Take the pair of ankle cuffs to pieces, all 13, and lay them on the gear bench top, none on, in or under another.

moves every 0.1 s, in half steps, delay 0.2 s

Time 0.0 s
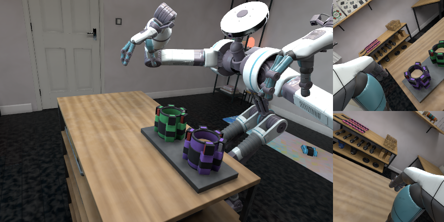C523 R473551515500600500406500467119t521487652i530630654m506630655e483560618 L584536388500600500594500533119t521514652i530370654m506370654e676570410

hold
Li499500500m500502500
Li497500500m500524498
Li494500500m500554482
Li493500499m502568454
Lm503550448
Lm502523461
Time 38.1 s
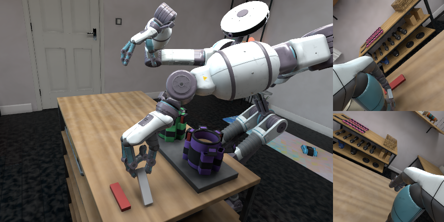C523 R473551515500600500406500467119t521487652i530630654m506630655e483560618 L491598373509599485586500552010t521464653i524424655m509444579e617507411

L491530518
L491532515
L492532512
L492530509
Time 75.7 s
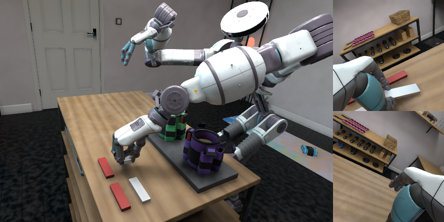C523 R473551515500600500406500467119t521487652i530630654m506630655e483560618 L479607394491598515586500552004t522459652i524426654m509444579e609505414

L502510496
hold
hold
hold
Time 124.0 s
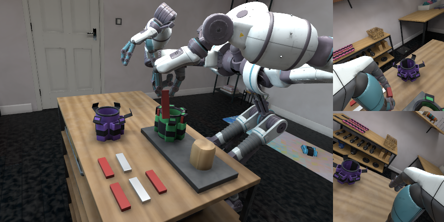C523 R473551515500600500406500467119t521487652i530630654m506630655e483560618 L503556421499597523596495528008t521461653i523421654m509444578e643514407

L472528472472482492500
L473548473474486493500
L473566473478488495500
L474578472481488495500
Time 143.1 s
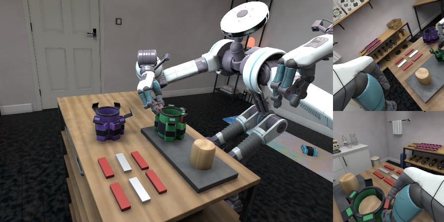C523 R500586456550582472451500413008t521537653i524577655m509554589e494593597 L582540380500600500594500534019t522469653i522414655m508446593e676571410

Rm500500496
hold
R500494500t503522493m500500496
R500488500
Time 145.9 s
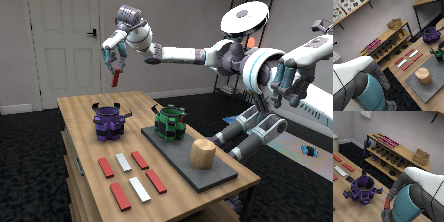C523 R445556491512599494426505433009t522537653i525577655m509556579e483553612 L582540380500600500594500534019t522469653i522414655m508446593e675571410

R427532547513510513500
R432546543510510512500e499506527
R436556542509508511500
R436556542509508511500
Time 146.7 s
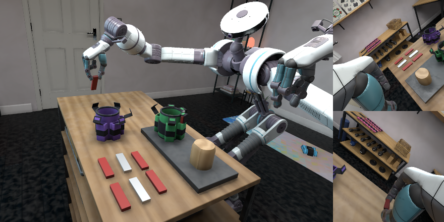C523 R418573510498600508418502443009t523537653i525577655m509556579e483555620 L582540380500600500594500534019t522469653i522414655m508446593e675571410

R450558533508506509500
R459554526506504508500
R474552516504502505500
R487550506
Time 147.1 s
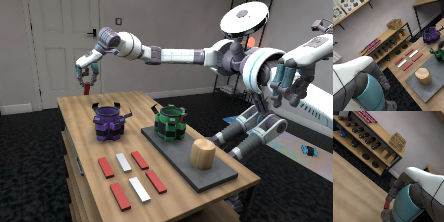C523 R406585517493599514415501447009t523537653i525577655m509556579e483559623 L582540380500600500594500534019t522469654i522414655m508446593e675571410

R499546498
R506538492
R510530484
R512524480e501506489
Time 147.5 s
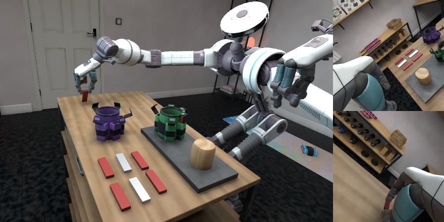C523 R404597518491599515415500448009t523537653i525577655m509556579e484565624 L582540380500600500594500534019t522469653i522414655m508446593e675571410

R513526479
R513528479
R512532480500500500500
R509534482
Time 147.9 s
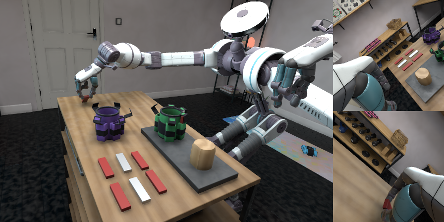C523 R406601515491598515415500448009t523537653i525577655m509556579e484567622 L582540380500600500594500534019t522469653i522414655m508446593e676571410

R510534487
R508530491
R503522495
R502516496
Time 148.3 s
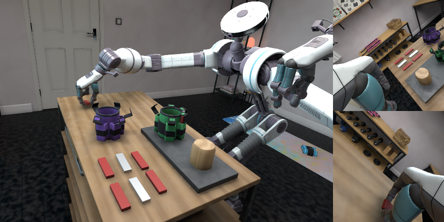C523 R408608511491598515414500448008t523537653i525576655m509556579e485570620 L582540380500600500594500534019t522469654i522414655m508446593e676571410

hold
hold
Rt501516496i502483495
Rt500506499i500494499
Rt500499500i500501500
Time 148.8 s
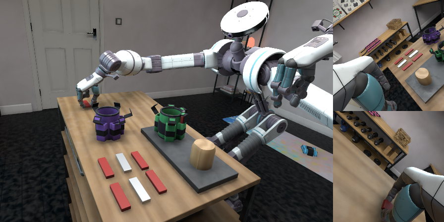C523 R408610511491598515414500448008t523537653i524576655m509556579e485572619 L582540380500600500594500534019t522469653i522414655m508446593e676571410

hold
hold
Rt501500500i500501500
R499502498t501498499i500504500
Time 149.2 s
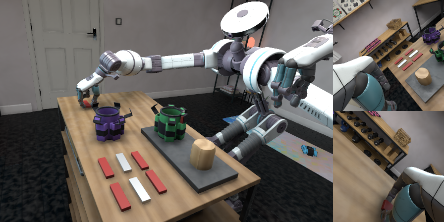C523 R408610511491598515415500448012t523534653i524577655m509556579e485572619 L582540380500600500594500534019t522469653i522414655m508446593e676571410

Rt500495500i499509500m500499503
Rt499495500i499511500m500500507
Rt498496500i498511500m500500507
Rt498499500i498508500m500500508
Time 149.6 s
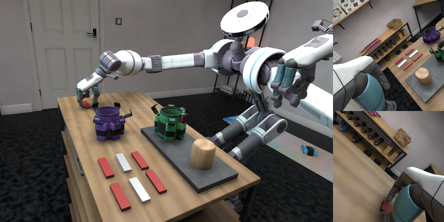C523 R408611510491598515415500448018t523530653i524583654m509555582e485572619 L582540380500600500594500534019t522469653i522414655m508446593e676571410

Rt499502500i499504500m500499508
Rt500507500i501494500m500499505
Rt501514498i502485498m500500499
Rt501521495i503478495m500500496
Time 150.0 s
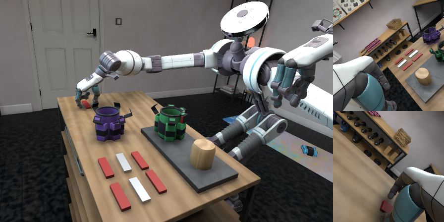C523 R408611510491598515415500448022t522529653i522590654m509554591e485572619 L582540380500600500594500534019t522469653i522414655m508446593e676571410

R500500500t501515496i502485496m500500497
R500492500t501506498i501494498m500499500
R500482500t500496501i500503501m500500503
R504468499497502500500t499489501i498509501e497480503
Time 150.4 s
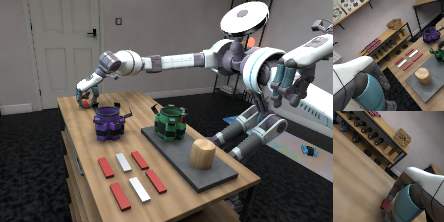C523 R408610510491598515415500448008t522538652i523580653m509554588e485572619 L582540380500600500594500534019t522469654i522414655m508446593e676571410

R509456498496504498500t499488501i498510501m500500503
R514442499493506498500t499491501m500500503
R522436495489506496500i500503501
R532432492486508496500
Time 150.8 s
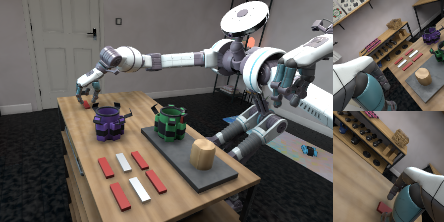C523 R410602510492599512413499450024t521527653i522589654m509554592e484568620 L582540380500600500594500534019t522469653i522414655m508446593e676571410

R543434486483510496500e496484511
R554436481482512494500i500499500
R562440478482512494500
R565444475482512494500
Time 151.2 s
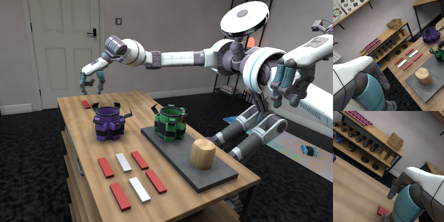C523 R419588507496600501410496457025t521526653i522590655m509554593e484566622 L582540380500600500594500534019t522469653i522414655m508446593e676571410

R567446474484512493500
R569448474484512493500
R574452473482512494500e499494493
R575460475482510494500
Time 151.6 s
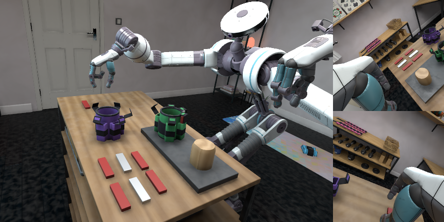C523 R433576501499599488406495466025t521526653i522589655m509554593e484565622 L582540380500600500594500534019t522469653i522414655m508446593e676571410

R575470475485510494500
R577484471485510494500
R581492467485510494500
R583496466485510494500e502516477
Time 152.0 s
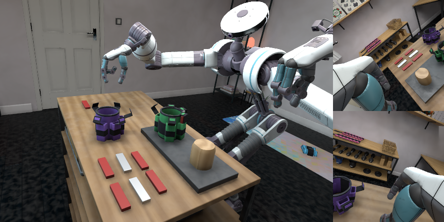C523 R449569495501597476404494474025t521526653i522589655m509554593e484567620 L582540380500600500594500534019t522469653i522414655m508446593e676571410

R583496466485510494500
R584496467485510494500
R584496467485510494500
R584494467485510494500e506516464
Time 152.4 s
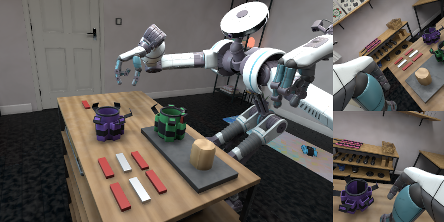C523 R466568487502593464402495482025t521526653i522589655m509554593e485571615 L582540380500600500594500534019t522469653i522414655m508446593e675571410

R583494468485508494500
R586498469488508495500
R587506467488508495500
R587510465489508496500e512514451
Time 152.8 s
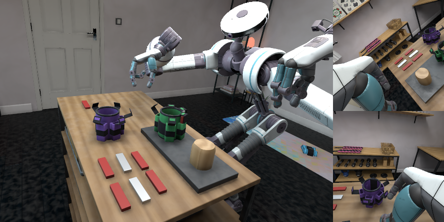C523 R484567480502589454401497489025t521526653i522589655m509554593e486575607 L582540380500600500594500534019t522469653i522414655m508446593e676571410

R586514466489508496500e503480466
R583516468490506498500e494450477
R578518472492506496500e492442478
R565522475492504496500e495452478
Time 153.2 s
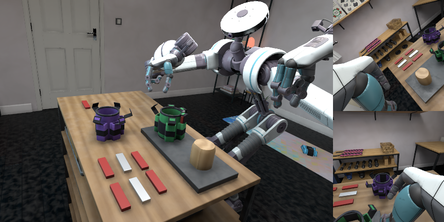C523 R502570472501585447400498495025t521526653i522589655m509554593e487573599 L582540380500600500594500534019t522469653i522414655m508446593e676571410

R551524477495502497500e498460481
R532532482497502497500e500468490
R517532489
R506532492
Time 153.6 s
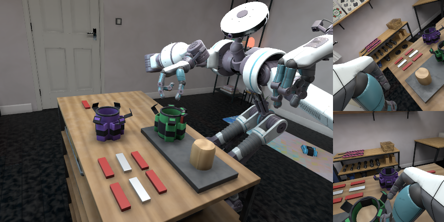C523 R513575467501582443400500498025t521526653i522589655m509554593e487564595 L582540380500600500594500534019t522469654i522414655m508446593e676571410

R501532494e500516500
R496524495
R497518497
hold
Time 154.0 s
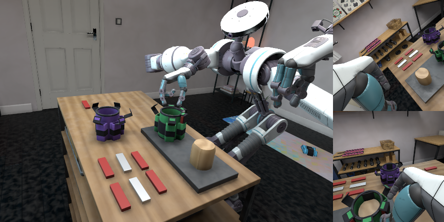C523 R513581466501582443400500498025t521526653i522589655m509554593e487566595 L582540380500600500594500534019t522469654i522414655m508446593e676571410

hold
R500500500
hold
Rt500503500i500498500
Rt500506500i500494500
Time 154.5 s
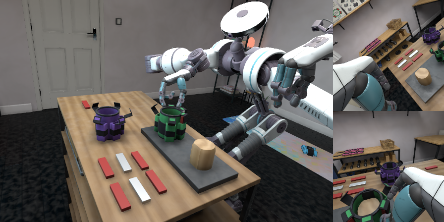C523 R513582466501582443400500498025t521526653i522589655m509554593e487567595 L582540380500600500594500534019t522469653i522414655m508446593e676571410

hold
Rt500505500i500494500
Rt500505500i501494500
Rt500505500i501494500
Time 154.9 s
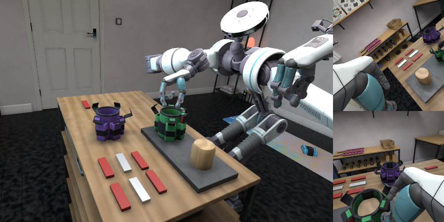C523 R513582466501582443400500498017t521531653i523584655m509554593e487567595 L582540380500600500594500534019t522469653i522414655m508446593e676571410

Rt500505500i501494500
Rt500501499i500497499
Rt501505498i501494498m500500498
Rt501508497i501491497m500499496
Rt501510498
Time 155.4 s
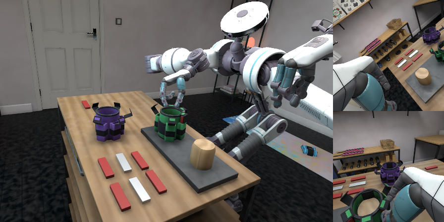C523 R513582466501582443400500498012t521534653i523579655m509554593e487567595 L582540380500600500594500534019t522469653i522414655m508446593e676571410

Rt501509498m500500496
Rm500500496
Ri501491498m500500496
Rm500500496
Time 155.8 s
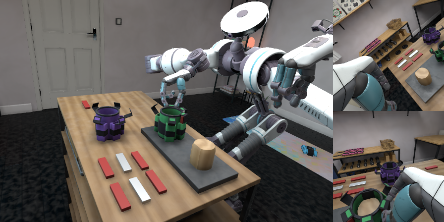C523 R513582466501582443400500498010t521535653i523579655m509554588e487567595 L582540380500600500594500534019t522469653i522414655m508446593e676571410

hold
R500500503m500500496
R501500507
R500500513m500500496
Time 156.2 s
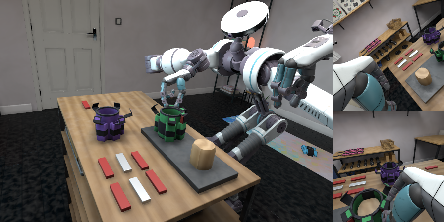C523 R513582466501582443400500498010t521535653i523579655m509554584e487567595 L582540380500600500594500534019t522469653i522414655m508446593e676571410

R500502516
R500506518
R500510518m500502499
R500512516
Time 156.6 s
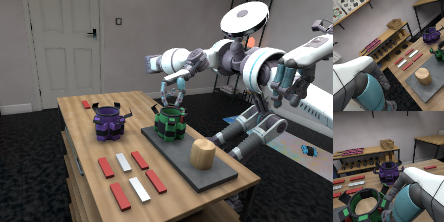C523 R513583469501582443400500498010t521535653i523579655m509554580e487568598 L582540380500600500594500534019t522469653i522414655m508446593e676571410

R500514516500500500500e498504517
R500518513
R500518510
R501514507
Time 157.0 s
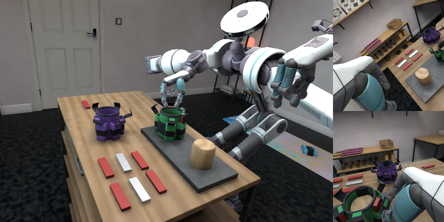C523 R513585472501582443400500498011t521535653i523579655m509555579e486569601 L582540380500600500594500534019t522469654i522414655m508446593e676571410

R501510504
hold
hold
hold
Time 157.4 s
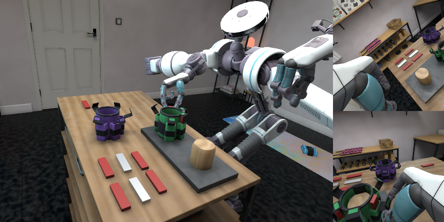C523 R513588473501582443400500498011t521535653i523579655m509555579e486571602 L582540380500600500594500534019t522469653i522414655m508446593e676571410

Rt501504499i501496499
Rt499500500i500499500
Rt500499500i500501500
hold
Rt501499500i500501500
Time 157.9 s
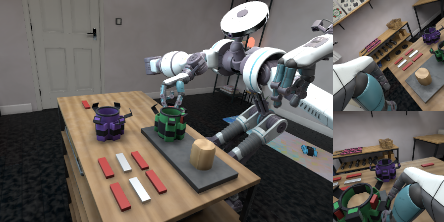C523 R513588473501582443400500498012t521535653i523580655m509556579e486571602 L582540380500600500594500534019t522469653i522414655m508446593e676571410

Ri500501500
Rt500495500i499505500m500500501
Rt500494500i499508499m500499506
Ri499506499m500500507
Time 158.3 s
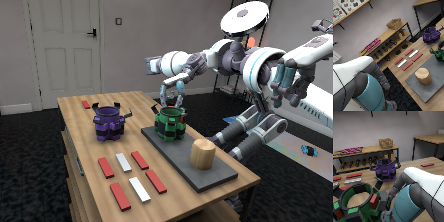C523 R513588473501582443400500498014t522533653i523581655m509556579e486571602 L582540380500600500594500534019t522469653i522414655m508446593e676571410

Rt500498500i500503500m500500507
Rm499500507
Rm499499506
hold
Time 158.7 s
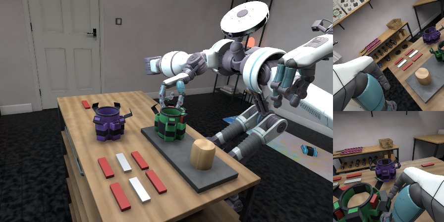C523 R513588473501582443400500498023t521528653i522588655m509555588e486571602 L582540380500600500594500534019t522469653i522414655m508446593e676571410

Rm500500502
R499500496m500500502
R501498489
R500496482
R501494476e502490477
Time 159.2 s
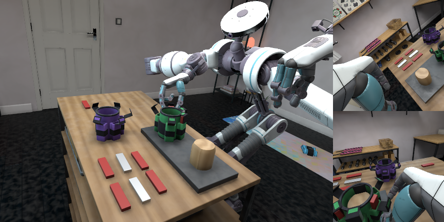C523 R513588473501582443400500498022t521528653i523588655m508554592e486571601 L582540380500600500594500534019t522469654i522414655m508446593e676571410

R500494472
R502492470
R501494473
R501494479
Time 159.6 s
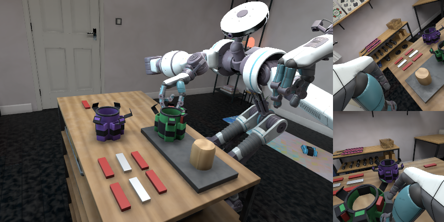C523 R513587467501582443400500498022t521528653i523588655m508554593e487569596 L582540380500600500594500534019t522469653i522414655m508446593e676571410

R500496484
hold
hold
hold
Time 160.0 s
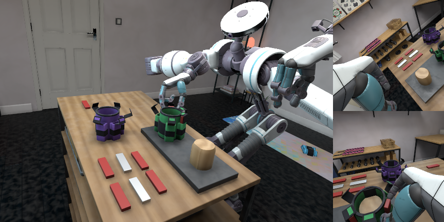C523 R513585463501582443400500498022t521528653i523588655m508554593e488569593 L582540380500600500594500534019t522469653i522414655m508446593e676571410

R500502503t500503500i500496500
R501502504t500505500i500495500
Ri500494500
Rt500504500i500494500
